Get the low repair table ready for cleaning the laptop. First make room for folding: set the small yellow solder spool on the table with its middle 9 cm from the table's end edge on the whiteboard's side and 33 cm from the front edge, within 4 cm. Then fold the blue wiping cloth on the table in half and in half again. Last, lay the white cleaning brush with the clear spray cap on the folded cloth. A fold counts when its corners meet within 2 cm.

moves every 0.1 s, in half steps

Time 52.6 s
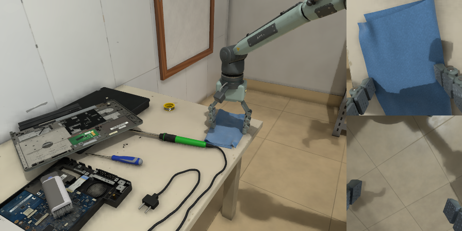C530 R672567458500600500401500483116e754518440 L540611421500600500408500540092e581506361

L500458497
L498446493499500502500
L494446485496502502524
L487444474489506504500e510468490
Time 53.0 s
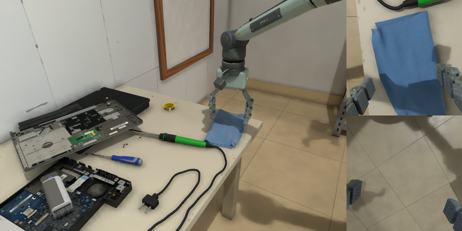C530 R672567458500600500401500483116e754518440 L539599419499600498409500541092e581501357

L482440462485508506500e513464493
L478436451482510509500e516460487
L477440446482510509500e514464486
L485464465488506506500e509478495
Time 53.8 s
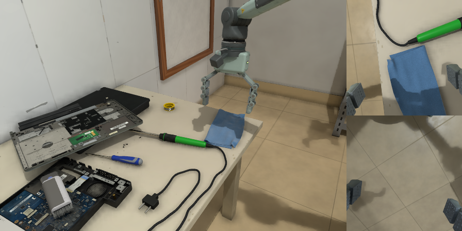C530 R672567458500600500401500483116e754518440 L534586408492598485413500549116e585492354

L504516514500536497460
L505520517500544497460
L505518517503544497500e494510498
L505516517503542497500
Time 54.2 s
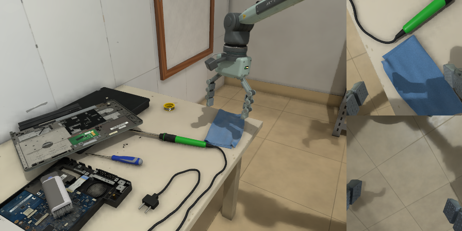C530 R672567458500600500401500483116e754518440 L535590412490599488433502574104e583495353

L506518515503542497460
L505518517503542497460
L505516517503542497461
L505518517501542496500
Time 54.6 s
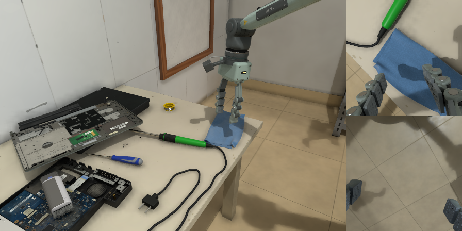C530 R672567458500600500401500483116e754518440 L536594415489599493461502592051e581498352

L506520515501542496500e494514501
L505516517501542498500
L505516517501542498500
L506518515503542497500
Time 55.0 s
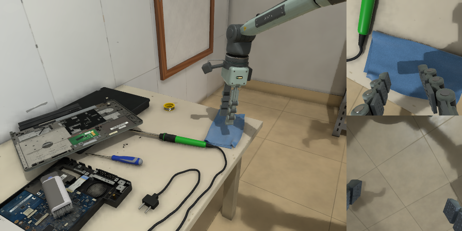C530 R672567458500600500401500483116e754518440 L537598419490599497492502600045e580502352

L505518517503542497500
L505516517503544497500
L505518517501542496500
L504518514501538496500
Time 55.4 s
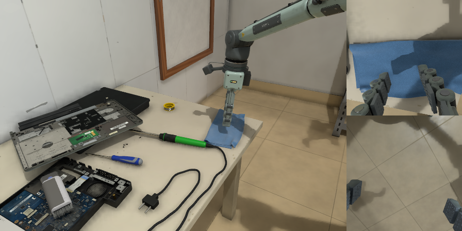C530 R672567458500600500401500483116e754518440 L538602422493600501525501597045e578506352

L504520511501532498500e499508507
L502522507503522500500
L503524505501514498500
L500528503
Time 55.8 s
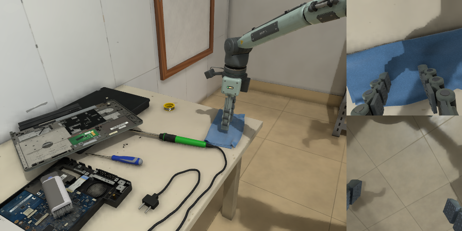C530 R672567458500600500401500483116e754518440 L539607424494600502539500592045e578509354

L499526502
L500516500
hold
hold
hold
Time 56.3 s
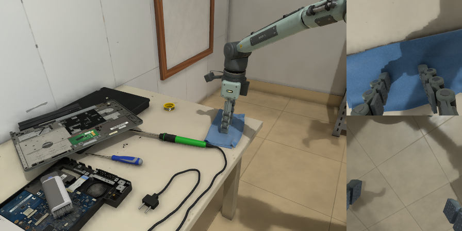C530 R672567458500600500401500483116e754518440 L539609424494600503539500592045e578510355

hold
L501508498500500500490
L501508498500500500490
L501508498500500500490
hold
L501510498
L501510498500500500490
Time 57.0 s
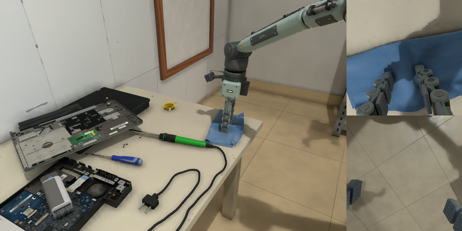C530 R672567458500600500401500483116e754518440 L539609424494600503539500592036e578510355

L500510497500500500490
L500510497500500500490
L500512497498500499490
L500510497498500499490
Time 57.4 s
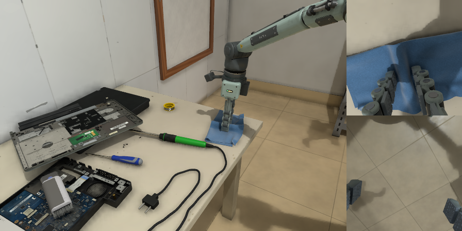C530 R672567458500600500401500483116e754518440 L539609424493600503540500592026e578510355

L500510497500500500490
L500510497500498500490
L503510497500498500492
L501510498500500500494
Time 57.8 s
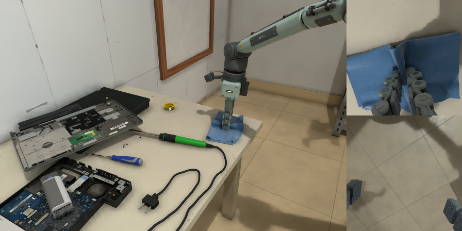C530 R672567458500600500401500483116e754518440 L539609424494600503539500592008e578510355

hold
L501510496
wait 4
L501512496
hold
hold
L501510496
hold
hold
hold
L501512496
hold
hold
L501510496
hold
hold
hold
L501512496
hold
hold
hold
L501510496
hold
hold
hold
L501512496
hold
hold
hold
L501510496
hold
hold
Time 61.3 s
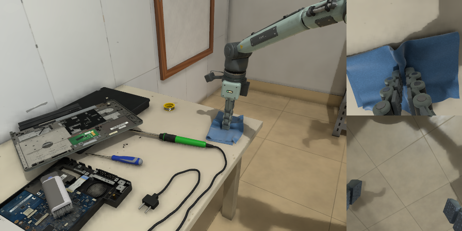C530 R672567458500600500401500483116e754518440 L539609424494600504540499592006e578511355

hold
L501512496
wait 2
L500486497
L499468494
L498452496
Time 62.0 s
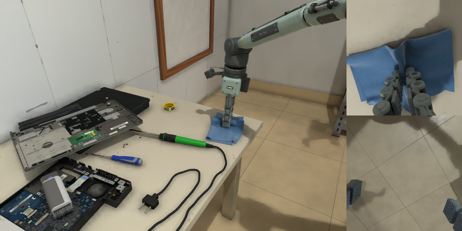C530 R672567458500600500401500483116e754518440 L539605424494600503539500592006e578509353

L497448497
L496446499
L493446499
L490450500500494500500
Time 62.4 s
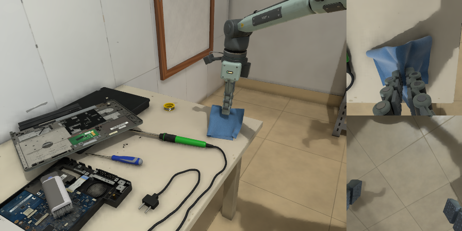C530 R672567458500600500401500483116e754518440 L538593423494600503539499592006e578506349

L489456501500486500500e507480501
L486466501503472500500e508480506
L483474505506460502500
L479482506506450502490
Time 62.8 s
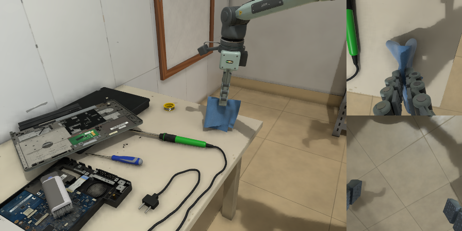C530 R672567458500600500401500483116e754518440 L534586424492600505515497599006e579503349

L479486506509444502500
L479490506512442502500
L480492509512444502500
L480494512513444503500
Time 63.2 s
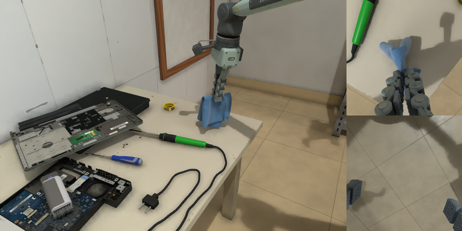C530 R672567458500600500401500483116e754518440 L530584426489599508478490597003e580501351

L480498512515444504500e505488504
L480500512517446504500e506486502
L480502515519446505500
L484506510519450508500
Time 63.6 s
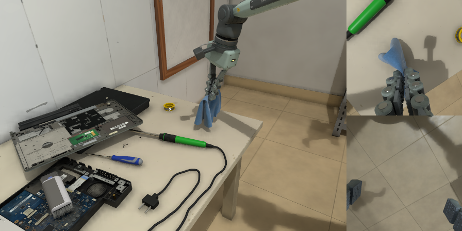C530 R672567458500600500401500483116e754518440 L525584429480597515437476574003e581499351

L489506507520458511500
L499510502520470514500
L508516493519480515500e512468482
L514520489518488519500
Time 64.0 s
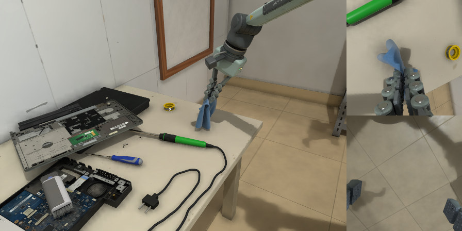C530 R672567458500600500401500483116e754518440 L525587428466591523428459555003e583494348

L520522485516494521500
L523522485516498518500
L520520485515498517500e540450540
L518522484511498514500e529468537
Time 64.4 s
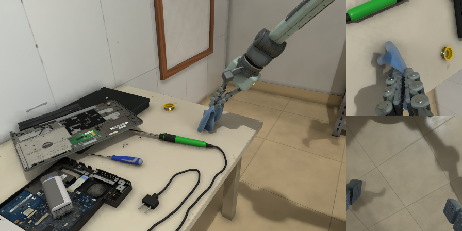C530 R672567458500600500401500483116e754518440 L529591425453583532433444549003e590483352

L520524485508500512500e507492508
L517522485508500509500e480520468
L517520488510498510500e460544434
L520526488513500516500e449568417
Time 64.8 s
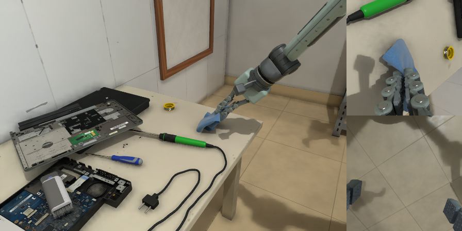C530 R672567458500600500401500483116e754518440 L534597422446575537439434544003e587486347

L524530486515500520500
L525532485515500520500
L524534483512500517500
L523530485509500515500
